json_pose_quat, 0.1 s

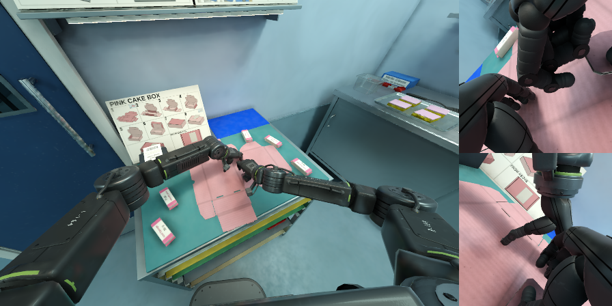R 523 -95 908, 31 14 -94, 85 41 34, 15, tips 14 19 90, 14 59 92, 5 36 62, -8 34 55, -18 33 49. L 595 -66 884, 8 2 -100, -54 84 -2, 81, tips 16 12 102, 18 -89 104, 4 -92 105, -11 -90 102, -24 -88 86. Base. Head -5 46. Camera 131 -7 1450, 69 -6 -72, -9 -100 0
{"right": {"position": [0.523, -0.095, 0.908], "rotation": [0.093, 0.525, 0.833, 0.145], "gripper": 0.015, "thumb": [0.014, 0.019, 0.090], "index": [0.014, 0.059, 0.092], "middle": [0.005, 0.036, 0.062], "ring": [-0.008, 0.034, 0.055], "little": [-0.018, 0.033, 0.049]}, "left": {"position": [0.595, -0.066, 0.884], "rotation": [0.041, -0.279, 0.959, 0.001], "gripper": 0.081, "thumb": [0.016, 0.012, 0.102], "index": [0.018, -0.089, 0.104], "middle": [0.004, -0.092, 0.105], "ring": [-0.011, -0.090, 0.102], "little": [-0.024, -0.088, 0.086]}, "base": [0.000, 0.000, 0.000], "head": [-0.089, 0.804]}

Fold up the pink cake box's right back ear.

{"right": {"position": [0.518, -0.097, 0.921], "rotation": [0.086, 0.530, 0.832, 0.138], "gripper": 0.016, "ring": [-0.008, 0.034, 0.056]}, "left": {"position": [0.591, -0.064, 0.870], "rotation": [0.031, -0.276, 0.960, 0.019], "gripper": 0.074, "thumb": [0.017, 0.006, 0.103], "middle": [0.008, -0.072, 0.108]}, "head": [-0.092, 0.803]}
